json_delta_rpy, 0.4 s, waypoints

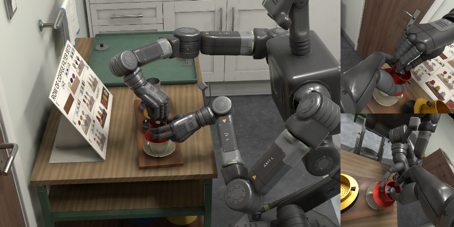R 510 3 154, 0 2 -100, -90 44 1, 8, tips 15 31 124, 16 63 126, 7 44 75, -10 40 66, -21 39 59. L 509 2 120, 76 -51 -41, -56 -83 0, 51, tips 15 -15 124, 24 -80 126, 7 -81 126, -10 -43 56, -22 -42 51. Base. Camera 564 1388 1099, -6 -83 -56, -100 8 -2

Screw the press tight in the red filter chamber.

{"right": {"position": {"x": 0.2, "y": -0.6, "z": -9.0}, "rotation": {"roll": -1.1, "pitch": -0.3, "yaw": 6.2}, "thumb": {"thumb_x": -0.1, "thumb_y": 0.1, "thumb_z": 0.0}, "index": {"index_x": -0.1, "index_y": -0.2, "index_z": 0.0}, "middle": {"middle_x": -0.1, "middle_y": 0.1, "middle_z": -0.7}, "ring": {"ring_x": 0.0, "ring_y": 0.1, "ring_z": -0.6}, "little": {"little_x": 0.2, "little_y": 0.0, "little_z": 0.0}}, "left": {"position": {"x": -0.1, "y": 0.0, "z": -0.1}, "grip": 0.37, "thumb": {"thumb_x": 2.1, "thumb_y": -30.2, "thumb_z": -7.1}, "index": {"index_x": -0.9, "index_y": 14.7, "index_z": -2.2}, "middle": {"middle_x": -0.3, "middle_y": 13.2, "middle_z": -2.8}, "ring": {"ring_x": -0.3, "ring_y": 0.6, "ring_z": 0.0}, "little": {"little_x": 0.4, "little_y": 0.0, "little_z": -0.1}}, "base": {"forward": 0.0, "left": -0.2, "turn_left": 0.0}}
